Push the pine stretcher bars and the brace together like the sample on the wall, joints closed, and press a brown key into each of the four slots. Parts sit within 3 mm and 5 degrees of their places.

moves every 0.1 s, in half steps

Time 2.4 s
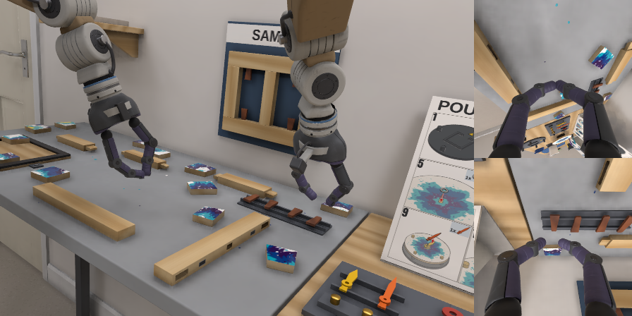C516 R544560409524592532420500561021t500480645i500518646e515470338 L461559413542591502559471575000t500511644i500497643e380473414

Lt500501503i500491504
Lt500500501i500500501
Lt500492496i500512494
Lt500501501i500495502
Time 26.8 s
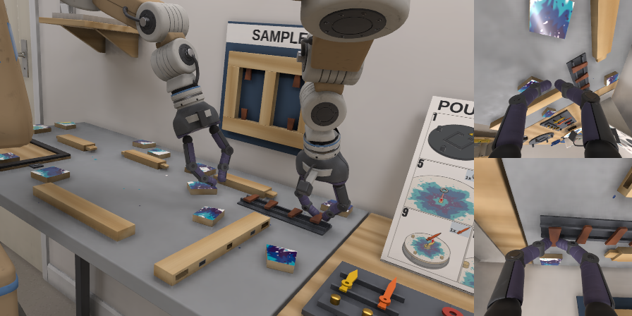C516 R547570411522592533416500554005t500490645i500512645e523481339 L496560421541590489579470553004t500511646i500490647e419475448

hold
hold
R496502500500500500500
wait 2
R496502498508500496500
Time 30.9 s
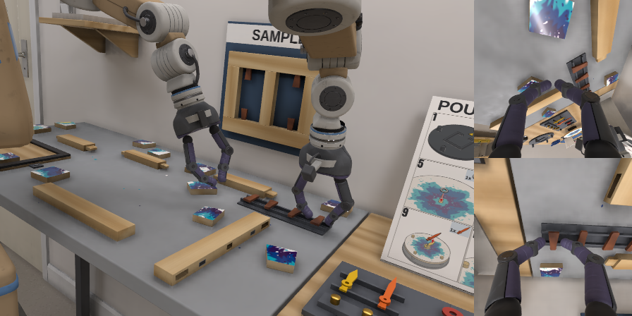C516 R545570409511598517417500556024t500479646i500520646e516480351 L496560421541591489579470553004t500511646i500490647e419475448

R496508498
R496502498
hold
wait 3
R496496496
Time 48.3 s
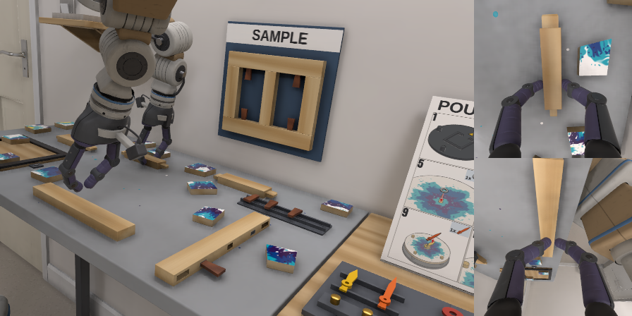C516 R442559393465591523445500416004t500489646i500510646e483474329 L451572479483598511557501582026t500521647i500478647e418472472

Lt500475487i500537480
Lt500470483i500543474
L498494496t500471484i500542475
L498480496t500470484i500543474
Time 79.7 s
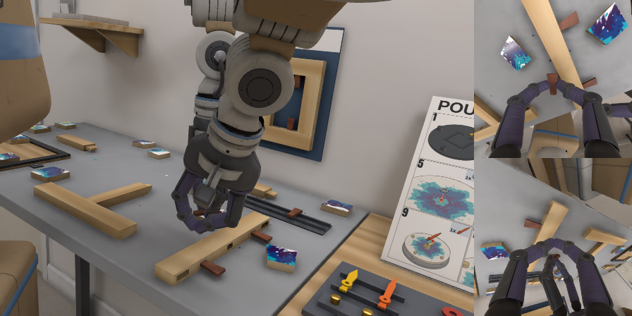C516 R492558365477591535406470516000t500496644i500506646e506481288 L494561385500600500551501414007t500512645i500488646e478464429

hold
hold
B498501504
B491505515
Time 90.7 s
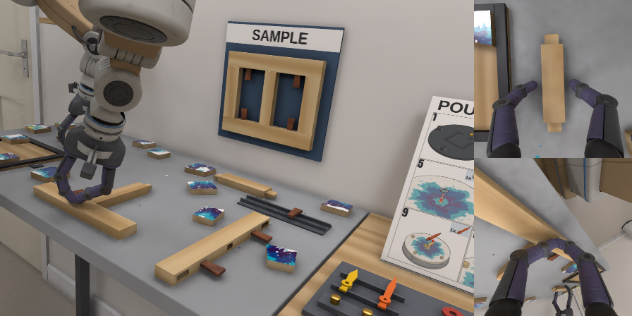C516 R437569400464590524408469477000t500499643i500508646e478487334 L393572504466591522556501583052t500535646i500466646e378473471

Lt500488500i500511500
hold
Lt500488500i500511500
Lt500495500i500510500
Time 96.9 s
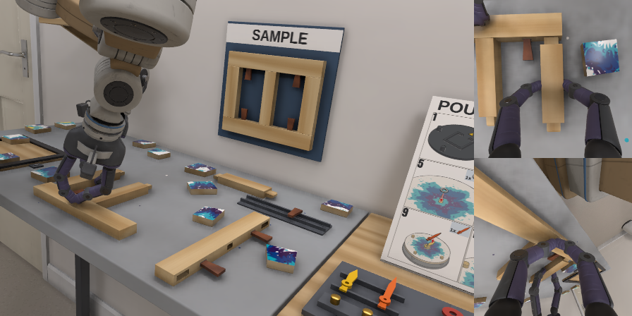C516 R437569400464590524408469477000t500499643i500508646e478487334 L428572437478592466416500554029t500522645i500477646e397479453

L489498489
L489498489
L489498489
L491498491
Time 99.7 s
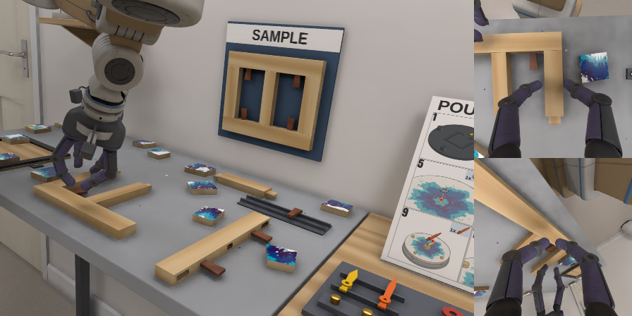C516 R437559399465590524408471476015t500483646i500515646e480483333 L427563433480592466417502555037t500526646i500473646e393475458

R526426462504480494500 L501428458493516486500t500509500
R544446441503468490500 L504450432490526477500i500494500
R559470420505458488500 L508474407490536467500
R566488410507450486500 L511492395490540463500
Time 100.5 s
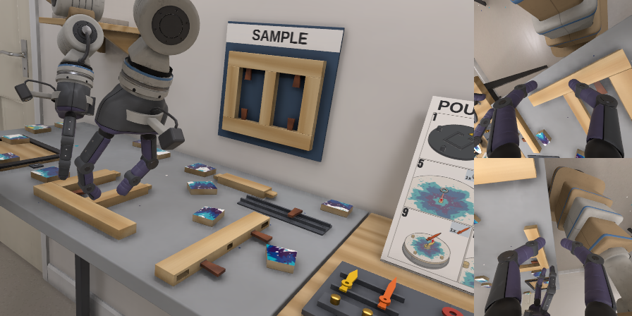C516 R463549365471595512437491423024t500479646i500520647e491468307 L432557396505592460464539585052t500534646i500466647e392472460

R570498405505446488500 L506508432496526474500e515516481
R570498407503446488500 L501506458497516482500e511512487
R570502409503446490500e499478448 L499502482
R570506409503446492500 L498500494500502496500
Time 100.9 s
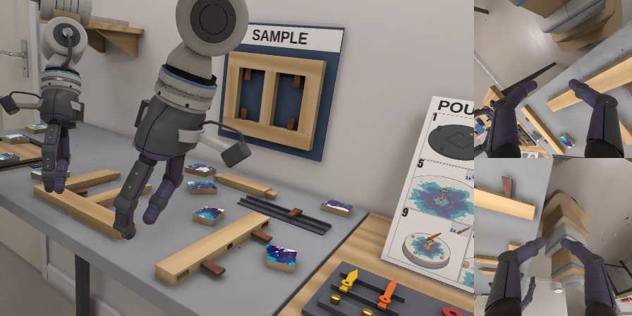C516 R479550345474596505471498404024t500479646i500520647e491464293 L433558387511590458478543588052t500534646i500466647e395474456

R570510409501446492500
R570516409501446492500
R567518414501448492500
R557518422502454494500
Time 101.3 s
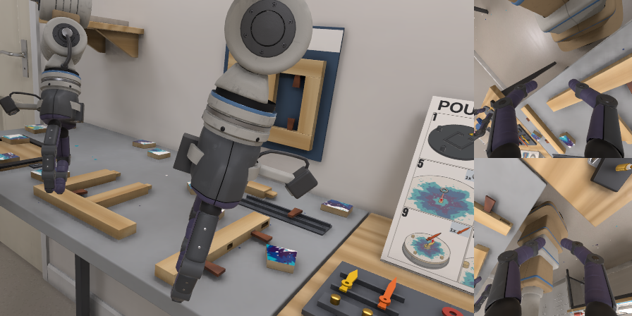C516 R494554326478598498509500400024t500479646i500520647e490463283 L433558387511590459478543588052t500534646i500466647e395474456

R542514441500464496500
R524508466500478496500
R509502485
R502498496500496498500
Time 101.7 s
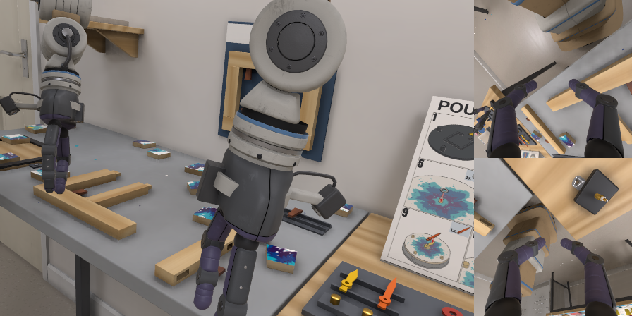C516 R499556319480598496522500403024t500479646i500520647e490463280 L433558387511590459478543588052t500534646i500466647e395474456

hold
hold
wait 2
R494496502
R494496504
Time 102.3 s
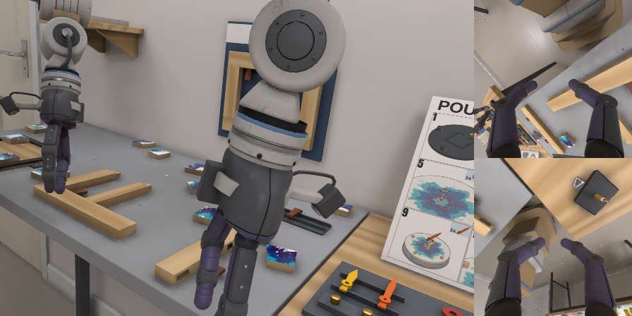C516 R499556319480598495523500403024t500479646i500520647e490463281 L433558387511590459478543588052t500534646i500466647e395474456

hold
R496496502
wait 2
B500499502
B501496509
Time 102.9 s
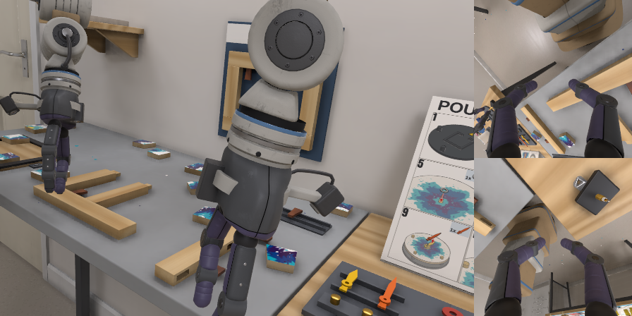C516 R499556320480598495523500403024t500479646i500520647e490463281 L433558387511590459478543588052t500534646i500466647e395474456

B502491520
B504486532
L498498500 B506481544
B507476554
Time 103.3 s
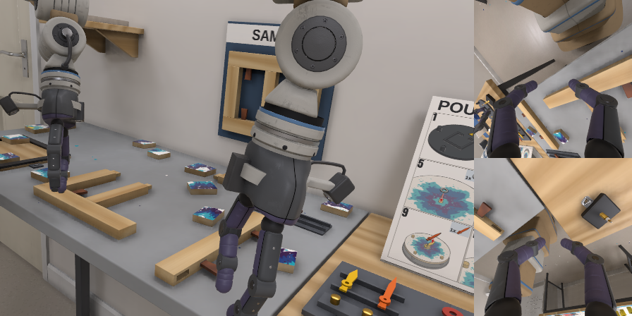C516 R506556328481598494532500405024t500479646i500520647e501463288 L434558389515590460470543585052t500534646i500466647e390474454

B508472562
B509469571
B510467576
B511466577
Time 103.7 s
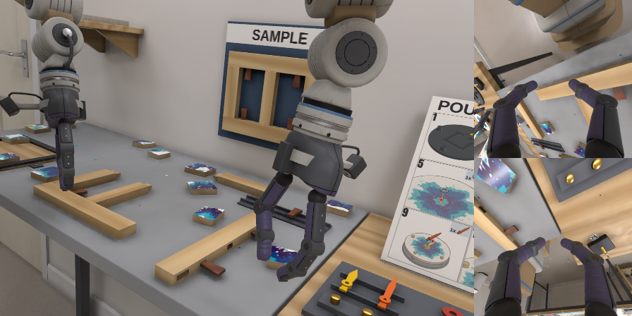C516 R517556344482598491547500412024t500479646i500520647e521463307 L435558392521590463456543579052t500534646i500466647e379474447

B511464581
B510466579
B510467576
B510468572
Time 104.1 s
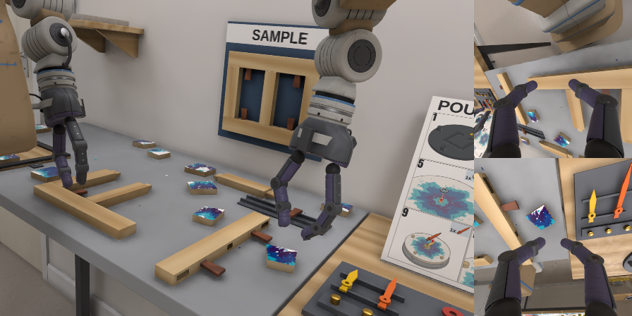C516 R528556371485598486569500427024t500479646i500520647e539463333 L436558397530590470437543565052t500534646i500466647e369474437

B509472564
B507476555
B506480546
B504483536
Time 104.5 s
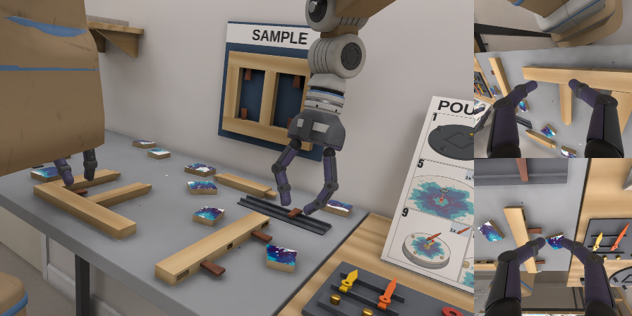C516 R531556390488598484580500440024t500479646i500520647e548463354 L436558400535590475427543553052t500534646i500466647e363474429

B503489524
B501495511
hold
hold
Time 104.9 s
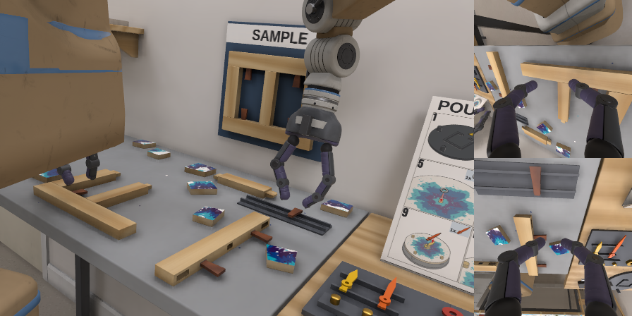C516 R531556395488598483582500443024t500479646i500520647e550463360 L436558401536590477425543550052t500534646i500466647e362474426

hold
hold
R503498508 L502498498
R505498522 L504496498500502500500
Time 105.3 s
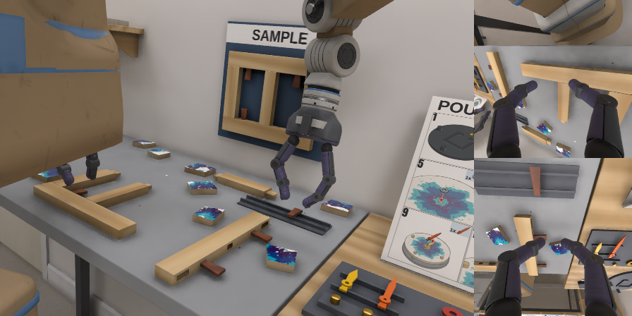C516 R531556396488598483582500443024t500479646i500520647e550463361 L437558401536590477425543550052t500534646i500466647e362474426

R511504541 L506496498
R518508557 L506498498
R522510567
R520510565502502498500
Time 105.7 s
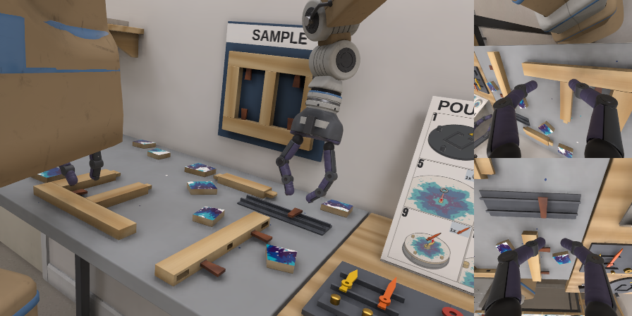C516 R535558407488598483582500443024t500479646i500520647e543465371 L438558401535590476425543551052t500534646i500466647e364474426

R513506547
R508502528
R503500512
hold
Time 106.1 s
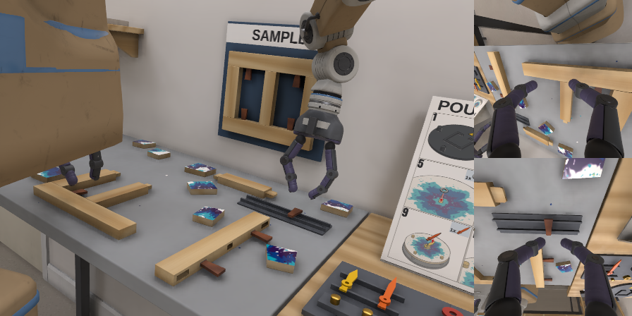C516 R538559415488598483582500442024t500479646i500520647e536467377 L438558401536590476425543551052t500534646i500466647e364474426

hold
hold
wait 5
L498496500
hold
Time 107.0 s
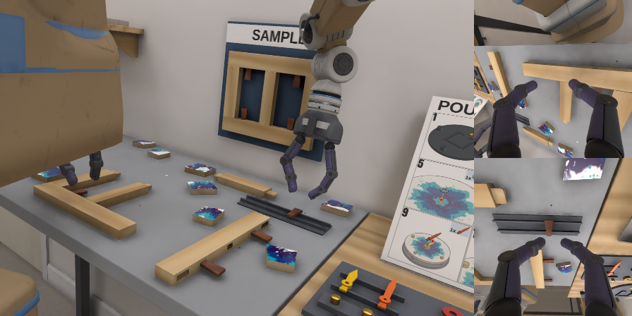C516 R538560415489598484582500442024t500479646i500520647e536467377 L438558401536590476425543551052t500534646i500466647e364474426

hold
L498498498
hold
R496498498 Lt500495500i500506500
R494512498 Lt500489500i500512500
R490526501500498500500 Lt500489500i500512500
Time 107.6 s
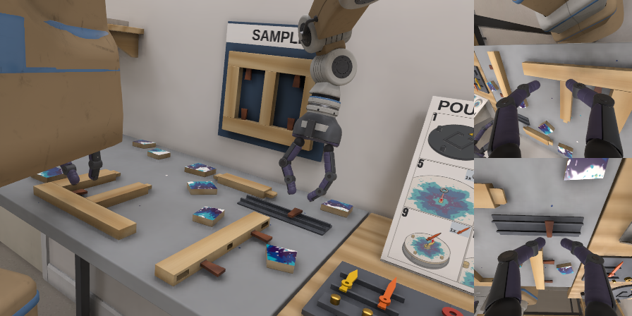C516 R537562415488598483582500443024t500479646i500520647e536468378 L438558401536590476425543551037t500527646i500473647e364474426

R488536503 Lt500489500i500512500
R488536503500498500500 Lt500489500i500512500
R492532501 Lt500489500i500512500
R496526498 Lt500493498i500511496
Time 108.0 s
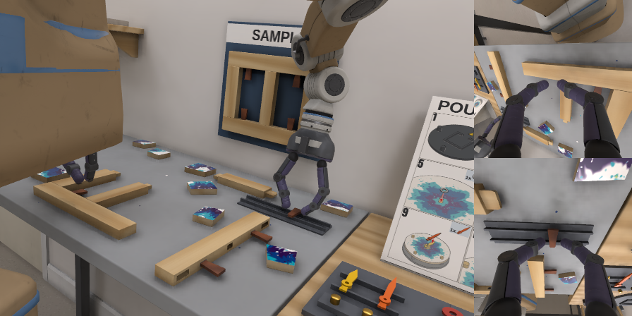C516 R536570416488598483583500444024t500479646i500520647e533473380 L438558401536590476425543551010t500513646i500487647e364474426

R498516496 Lt500497500i500504499
R498508496 Lt500493497i500512495
Lt500483492i500525487
Lt500497499i500504499
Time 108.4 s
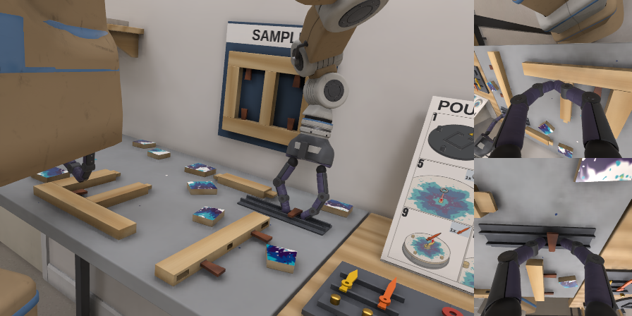C516 R536571416489598483583500444024t500479646i500520646e532475381 L438558401536590476425543551000t500508644i500496644e364474426

Lt500489496i500514493
Lt500500501i500501501
Rt500499500 Lt500503502i500494503
hold
Lt500502501
Rt500499501
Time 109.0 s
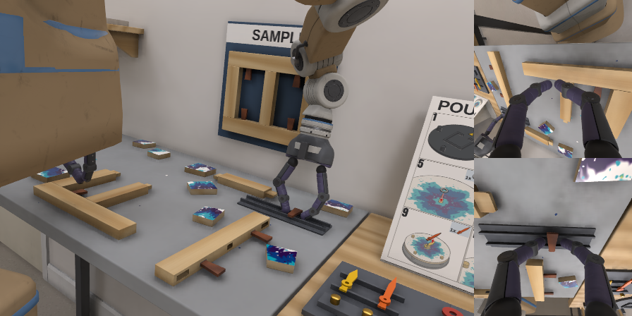C516 R536571416489598483583500443024t500479646i500520646e532475381 L438558401536590476425543551004t500511646i500490646e364474426

hold
R496496498
R496492496
Ri500501500
R496494496
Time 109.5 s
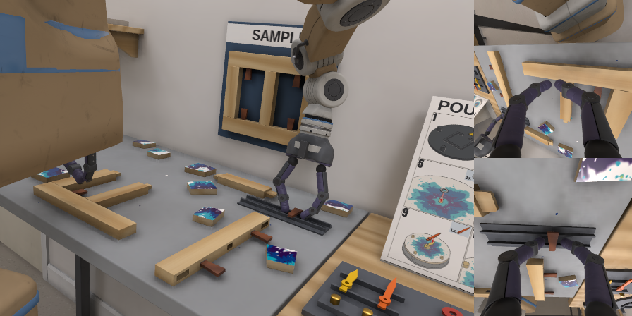C516 R536571416488598483583500444026t500478647i500521647e533475381 L438558401536590476425543551004t500511646i500490646e364474426

Ri500499500
Rt500501500i500499500
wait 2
Rt500506500i500495500
hold
Rt500506500i500495500
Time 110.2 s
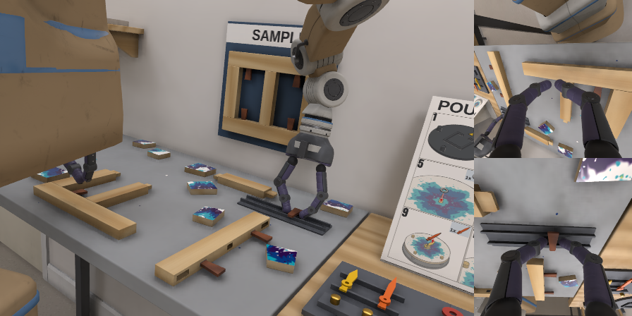C516 R536571416488598483583500444017t500484647i500517647e533475381 L438558401536590476425543551004t500511646i500490646e364474426

Rt500506500i500495500
Rt500506500i500495500
Rt500502499i500498499
Rt500510495i500485493
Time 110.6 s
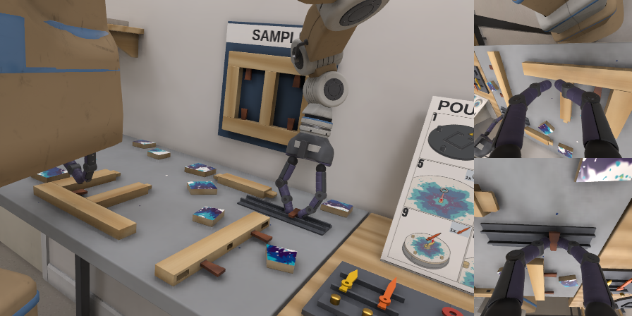C516 R536571416488598483583500444011t500488647i500515647e533475381 L438558401536590476425543551004t500511646i500490646e364474426

Rt500518490i500473486
Rt500523487i500467480
Ri500467481
hold
hold
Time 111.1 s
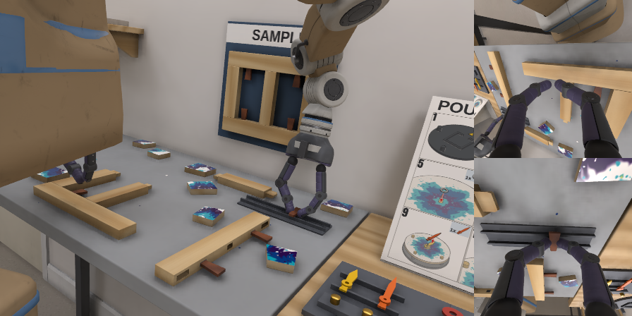C516 R536571416488598483583500444007t500490645i500513646e533475381 L438558401536590476425543551004t500511646i500490646e364474426

R498480496
R496460496
R490434495
R477422491
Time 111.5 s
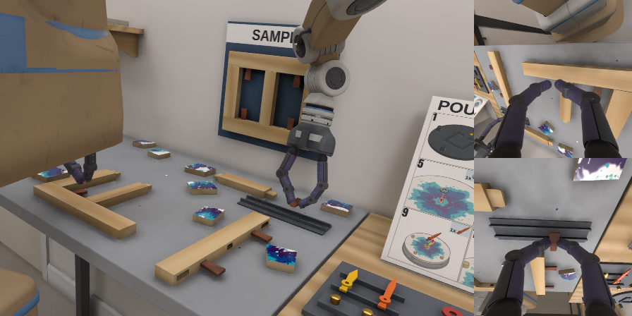C516 R535564416489598484583500444007t500490645i500513646e535470379 L438558401536590476425543551004t500511646i500490646e364474426

R447432487
R417456483e504468494
R392480479e490478505
R380492476
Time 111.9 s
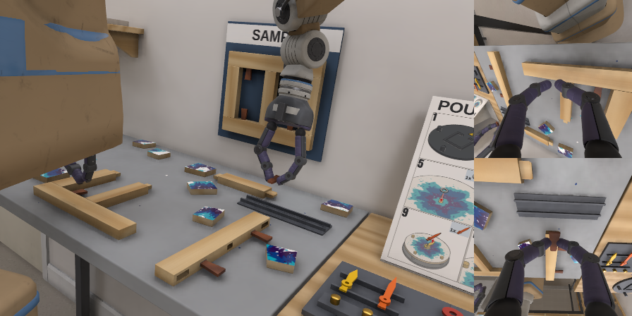C516 R520554414489598484583500444007t500490645i500513646e537462376 L438558401536590476425543551004t500511646i500490646e364474426

R374496474
R372498472
R374500474
R372504474500498502500
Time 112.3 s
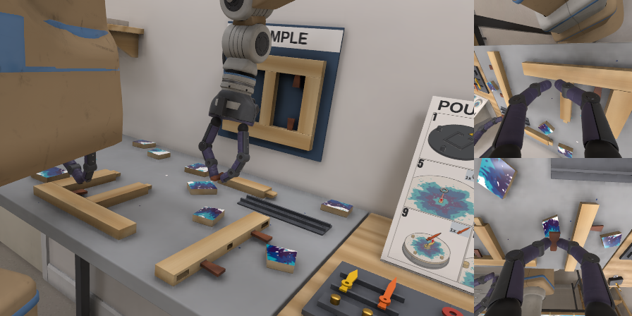C516 R494554408489598484583500444007t500490645i500513646e531463381 L438558401536590476425543551004t500511646i500490646e364474426

R374510474
R376518474
R384522473
R394522477
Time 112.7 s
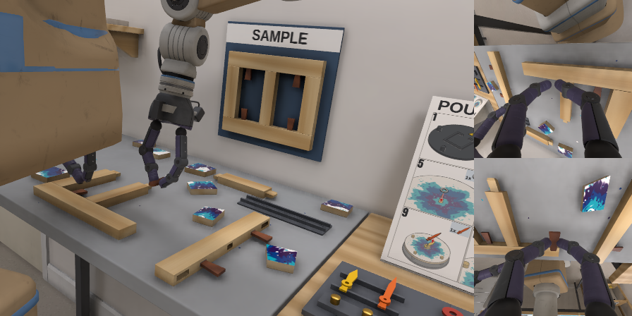C516 R468558403489598483583500444007t500490645i500513646e517468390 L438558401536590476425543551004t500511646i500490646e364474426

R425516485
R453508489
R478502493
hold
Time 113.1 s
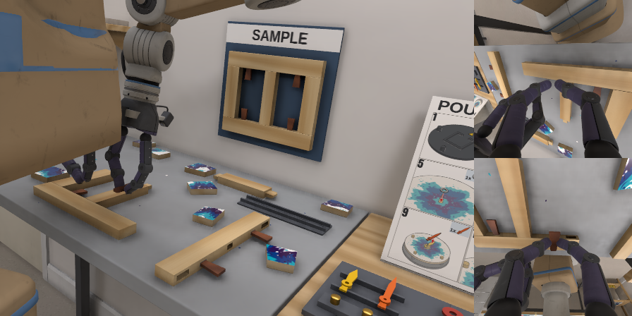C516 R456561401489598483583500444007t500490645i500513646e509471393 L438558401536590476425543551004t500511646i500490646e364474426

hold
hold
hold
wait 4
R502498498
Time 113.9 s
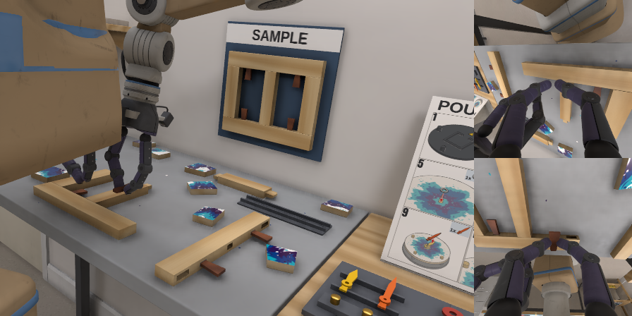C516 R456561401489598484583500444007t500490645i500513646e509471393 L438558401536590476425543551004t500511646i500490646e364474426

hold
R502498498
hold
hold
R500512498 L496512498t500495500i500504500
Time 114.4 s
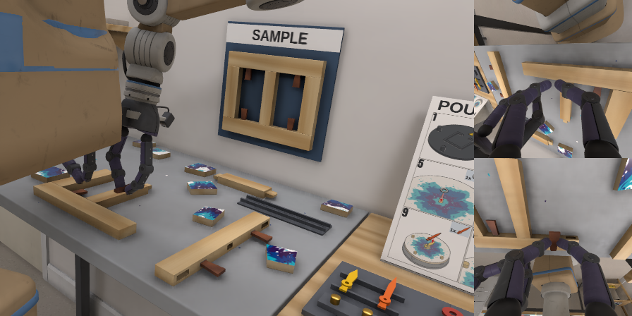C516 R457561401489598484583500444007t500490645i500513646e510471393 L438558401536590476425543551004t500511646i500490646e364474426

R498528498 L494524498
R498536496 L492532497t500495500i500505500
R500536496500498500500t500521489 L492534497t500497498i500505498
R500530498 L496530498t500487493i500519490
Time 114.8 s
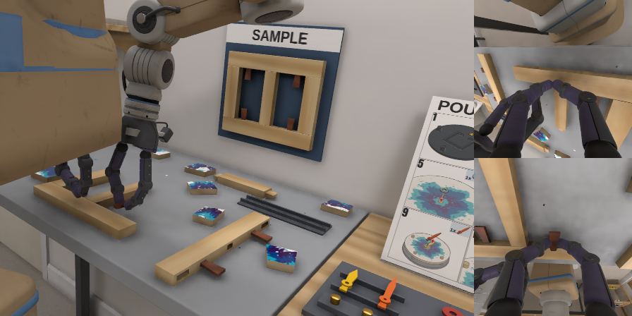C516 R457569401489598483584500445007t500490645i500513646e508476393 L437565401536590476425543551000t500506646i500493647e363479425

R500524498 L498522498t500477486i500533478
R500514498 L500516498t500471480i500541468
R500508496 L500512498t500471481
L500508498
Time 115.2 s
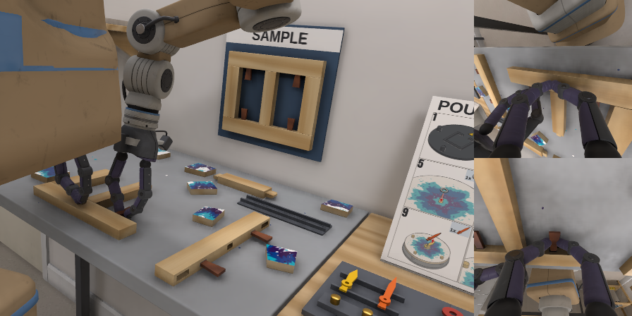C516 R457572401489598483584500445007t500490645i500513646e508479393 L437568401536590476425543551000t500503644i500494646e364481425

R500500498 L500510498t500473483i500541469
L500508498500502500500t500474483
Li500542468
L502508496
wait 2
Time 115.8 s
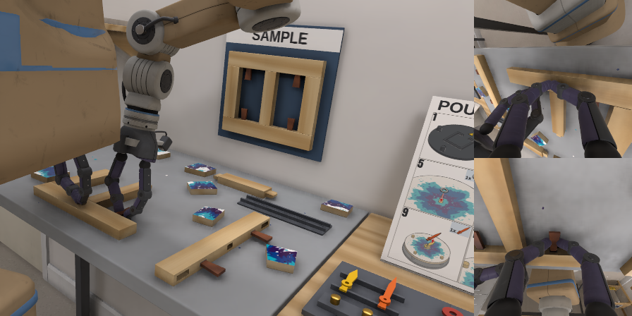C516 R457573401489598483584500445007t500490645i500513646e508479393 L436569401536590476426543551000t500502643i500493646e363482425

L502514496
R500496496502502500500i500466480 L502518496
R498496494 L502518496t500476484
R497498492
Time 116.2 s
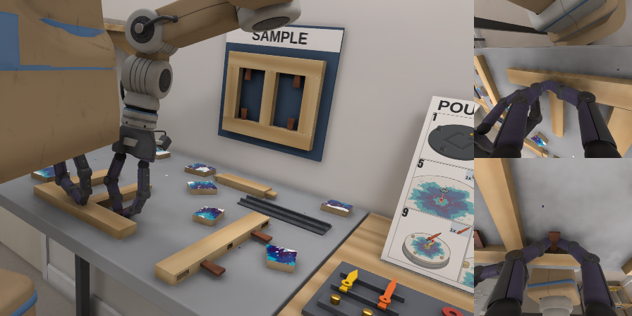C516 R456572400489598484583500444007t500490645i500513646e508479393 L436569401536590476426544551000t500500642i500492646e363482425

R497498492
R498498494
hold
R500498496
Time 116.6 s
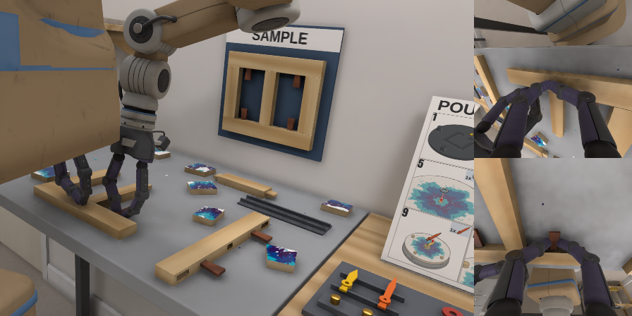C516 R456572400489598484583500444007t500490645i500513646e508479393 L436569401536590476426544551000t500500642i500492646e363482425

hold
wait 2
R498498494498500500500
R495498490496500502500
R495498488
